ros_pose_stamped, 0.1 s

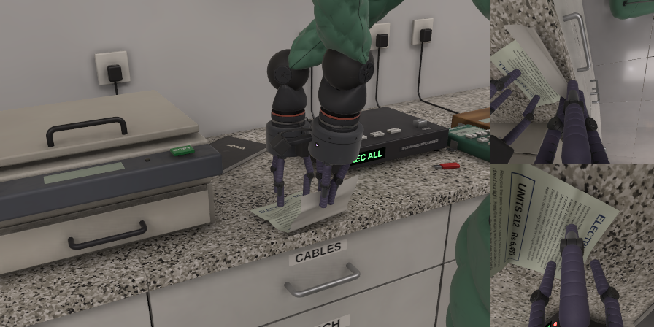R 548 178 32, -1 2 -100, 36 93 1, 59. L 430 168 70, 18 3 -98, -96 -22 -18, 6. Camera -223 590 454, 85 -36 -38, -40 -91 -4
right_pose: {position: {x: 0.5480, y: 0.1777, z: 0.0316}, orientation: {x: -0.186, y: -0.983, z: -0.008, w: 0.004}}
right_gripper: {position: 0.0588}
left_pose: {position: {x: 0.4295, y: 0.1676, z: 0.0698}, orientation: {x: -0.779, y: 0.621, z: -0.059, w: 0.067}}
left_gripper: {position: 0.0061}

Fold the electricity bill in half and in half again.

right_pose: {position: {x: 0.5511, y: 0.1671, z: 0.0381}, orientation: {x: -0.276, y: -0.961, z: -0.028, w: 0.014}}
right_gripper: {position: 0.0525}
left_pose: {position: {x: 0.4296, y: 0.1677, z: 0.0699}, orientation: {x: -0.779, y: 0.621, z: -0.057, w: 0.067}}
left_gripper: {position: 0.0075}
